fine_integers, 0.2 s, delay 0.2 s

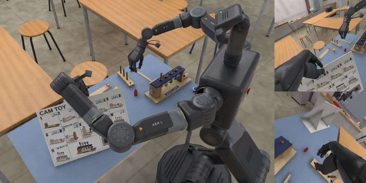R 536 -105 892, -2 0 -100, 19 98 -1, 24, tips 15 27 124, 24 66 125, 6 66 125, -10 40 66, -22 40 60. L 538 327 1053, -22 -26 -94, -76 65 0, 0, tips 15 -38 125, 16 -55 126, 6 -43 74, -10 -40 66, -21 -39 59. Base. Camera -96 866 1878, 38 -58 -72, -84 -54 0
53606,-10462,89234,-2976,-31085,103,2404,1517,2714,12399,2383,6591,12524,616,6645,12517,-980,3976,6631,-2165,3951,6003,53783,32727,105348,11850,-25568,2146,0,1543,-3796,12459,1613,-5548,12574,637,-4331,7425,-974,-4048,6593,-2148,-3921,5921,0,0,0

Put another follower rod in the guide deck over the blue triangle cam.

61372,-10496,85806,-6288,-30679,-32,2417,1528,2697,12402,2332,6553,12527,620,6661,12524,-984,3975,6640,-2152,3952,6011,53793,32720,105341,11846,-25558,2147,0,1530,-3798,12460,1677,-5595,12586,636,-4349,7384,-977,-3978,6526,-2132,-3919,5924,-1,-2,1
